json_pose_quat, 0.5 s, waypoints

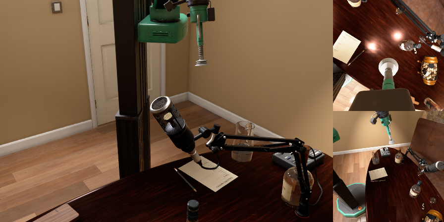R 253 -505 535, 13 -28 -95, -2 -96 28, 40. Camera 292 -1478 846, -13 89 -43, 99 15 1
{"arm": {"position": [0.253, -0.505, 0.535], "rotation": [0.140, 0.988, 0.000, 0.064], "gripper": 0.040}}

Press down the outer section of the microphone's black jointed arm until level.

{"arm": {"position": [0.368, -0.655, 0.469], "rotation": [0.263, 0.957, -0.001, 0.125]}}
